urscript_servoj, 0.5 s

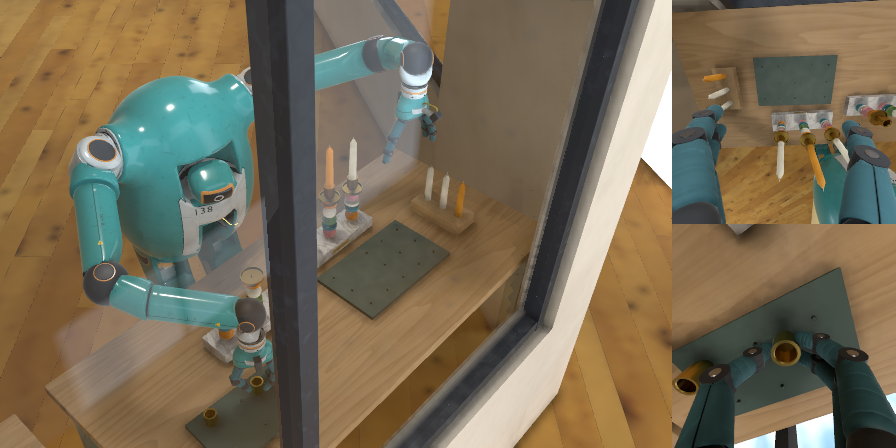R joints 74 46 -68 76 79 -82 -25, 540 -195 50, 0 0 -100, 34 94 0, 22, tips 0 -20 146, 12 20 147, -12 19 146. L joints 94 81 -52 89 -76 115 -55, 445 367 394, 0 0 -100, 0 -100 0, 126, tips 0 75 145, 12 -74 147, -12 -74 147. Torso joints 479. Base. Camera 1395 -740 1432, -55 50 -67, 67 74 1
servoj([1.2954, 0.7951, -1.1825, 1.3311, 1.3704, -1.4278, -0.4383]) # right
rq_move(211) # right
set_thumb([0.000, -0.020, 0.146]) # right
set_index([0.012, 0.020, 0.147]) # right
set_middle([-0.012, 0.019, 0.146]) # right
servoj([1.6383, 1.4132, -0.9039, 1.5520, -1.3313, 2.0094, -0.9684]) # left
rq_move(0) # left
set_thumb([0.000, 0.075, 0.145]) # left
set_index([0.012, -0.074, 0.147]) # left
set_middle([-0.012, -0.074, 0.147]) # left
set_torso([0.479])
set_base([0.000, 0.000, 0.0000])

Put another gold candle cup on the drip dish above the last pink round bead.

servoj([1.3380, 0.8269, -1.1526, 1.3739, 1.4033, -1.4920, -0.4212]) # right
rq_move(242) # right
set_thumb([0.000, -0.009, 0.143]) # right
set_index([0.012, 0.011, 0.144]) # right
set_middle([-0.012, 0.012, 0.144]) # right
set_base([0.000, 0.000, -0.0004])
